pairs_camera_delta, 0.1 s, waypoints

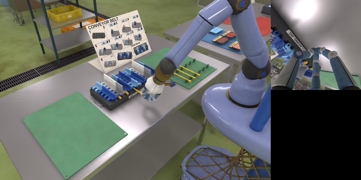R 60 33 1051, -29 52 80, -31 75 -59, 0, tips 0 -6 146, 5 3 146, -5 3 146. Base. Camera 725, 0 -78 -62

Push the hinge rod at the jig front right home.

position x=-3 y=-3 z=+3 rotation rx=-0.4 ry=+0.4 rz=+0.4 grip=+26 thumb thumb_x=+0 thumb_y=+21 thumb_z=-14 index index_x=-27 index_y=-16 index_z=-23 middle middle_x=+27 middle_y=-15 middle_z=-22 | base forward=+0 left=+0 turn_left=+0.0
